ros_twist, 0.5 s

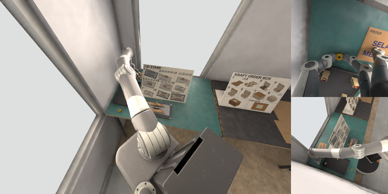R 735 -353 24, 0 0 -100, -64 -77 0, 18, tips 0 -23 175, 30 103 173, 0 19 177, -30 98 175. Base. Head -42 54. Camera -6 107 828, 43 -40 -81, -68 -74 0

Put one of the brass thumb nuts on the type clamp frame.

twist: {linear: {x: -0.008, y: 0.025, z: 0.103}, angular: {x: 0.00, y: 0.00, z: -0.02}}
gripper: {position: 0.004}
thumb: {thumb_x: 0.000, thumb_y: 0.000, thumb_z: 0.000}
index: {index_x: 0.000, index_y: -0.011, index_z: 0.005}
middle: {middle_x: 0.000, middle_y: 0.000, middle_z: 0.000}
ring: {ring_x: 0.000, ring_y: -0.007, ring_z: 0.004}
cmd_vel: {linear: {x: 0.000, y: 0.000}, angular: {z: 0.000}}
head: {pan: 0.00, tilt: 0.00}
